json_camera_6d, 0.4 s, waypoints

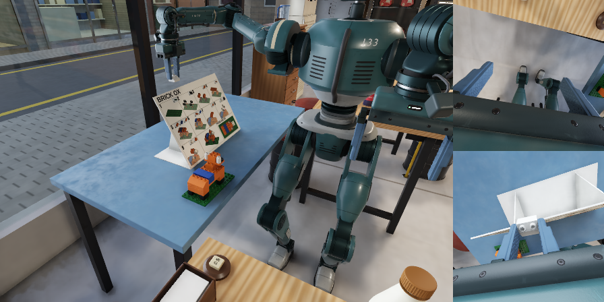R -210 -298 1034, 0 86 50, 55 -42 72, 30. L 288 18 456, 0 87 50, -86 -26 44, 110. Base. Camera 575, 0 -86 -50
{"right": {"position": [-0.210, -0.298, 1.034], "rotation": [-0.833, -0.280, 0.477, 0.553, -0.418, 0.721], "gripper": 0.030}, "left": {"position": [0.288, 0.018, 0.456], "rotation": [-0.511, 0.429, -0.745, -0.860, -0.259, 0.440], "gripper": 0.110}, "base": [0.000, 0.000, 0.000]}

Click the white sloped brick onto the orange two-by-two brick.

{"right": {"position": [-0.172, -0.257, 0.977], "rotation": [-0.996, -0.044, 0.072, 0.084, -0.502, 0.861], "gripper": 0.000}, "left": {"position": [0.288, 0.018, 0.456], "rotation": [-0.511, 0.430, -0.744, -0.859, -0.260, 0.440], "gripper": 0.110}, "base": [0.000, 0.000, 0.000]}
